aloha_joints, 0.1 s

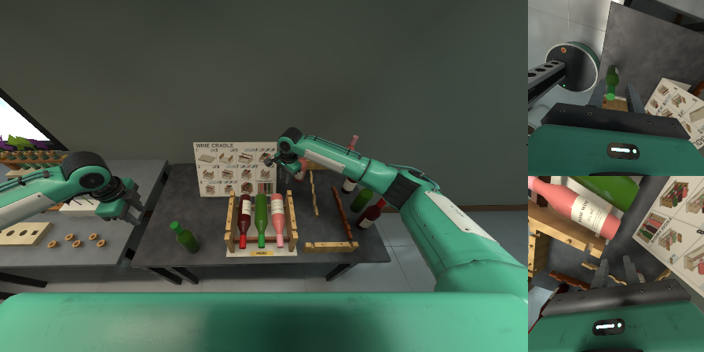R joints 63 24 -74 84 66 -92 107, 629 -92 230, 0 0 -100, 77 64 0, 28. L joints 32 82 -40 130 79 -88 -39, 400 399 323, 0 0 -100, 99 10 0, 37. Torso joints 799. Base. Head 0 49. Camera 133 2 826, 65 0 -76, 0 -100 0
[0.551, 1.429, -0.698, 2.265, 1.386, -1.534, -0.689, 0.34, 1.107, 0.413, -1.290, 1.469, 1.144, -1.601, 1.863, 0.25, 0.799, 0.000, 0.000, 0.000, -0.001, 0.860]

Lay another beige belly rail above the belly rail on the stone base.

[0.551, 1.430, -0.698, 2.265, 1.386, -1.534, -0.689, 0.34, 1.095, 0.473, -1.304, 1.449, 1.148, -1.551, 1.632, 0.25, 0.799, 0.000, 0.000, 0.000, 0.001, 0.862]
